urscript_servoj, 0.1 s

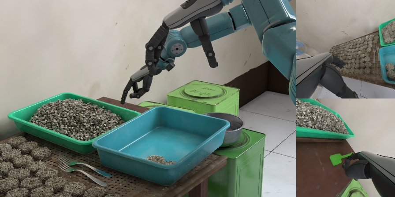R joints 36 54 -26 69 42 -36 28, 586 -539 485, 1 0 -100, 94 -35 0, 0, tips 33 78 95, 29 110 122, 5 40 64. L joints 82 20 -51 119 33 -114 62, 577 84 791, 0 0 -100, -100 0 0, 96, tips 15 12 123, 21 -106 124, 4 -106 125. Torso joints 68. Camera 756 968 1055, -12 -93 -35, -99 13 -2
servoj([0.6325, 0.9466, -0.4550, 1.2006, 0.7338, -0.6214, 0.4888]) # right
rq_move(255) # right
set_thumb([0.033, 0.078, 0.095]) # right
set_index([0.029, 0.110, 0.122]) # right
set_middle([0.005, 0.040, 0.064]) # right
servoj([1.4364, 0.3548, -0.8878, 2.0690, 0.5815, -1.9905, 1.0795]) # left
rq_move(0) # left
set_thumb([0.015, 0.012, 0.123]) # left
set_index([0.021, -0.106, 0.124]) # left
set_middle([0.004, -0.106, 0.125]) # left
set_torso([0.068])

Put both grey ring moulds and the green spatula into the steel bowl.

servoj([0.6470, 0.8873, -0.4569, 1.2156, 0.6362, -0.6543, 0.5504]) # right
set_middle([0.005, 0.040, 0.065]) # right
